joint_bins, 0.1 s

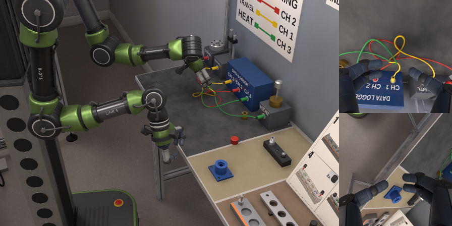R joints 3 -16 123 -20 -100 -66, 419 -236 71, 41 26 -87, 36 83 42, 26, tips 0 -22 130, 12 21 130, -12 21 130. L joints -19 11 93 -47 -108 -60, 566 164 79, 36 11 -93, -28 96 1, 50, tips 0 34 131, 12 -33 132, -12 -33 132. Torso joints 708. Base. Camera 321 -1239 989, 6 80 -60, 100 -9 -2

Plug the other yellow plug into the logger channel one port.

done
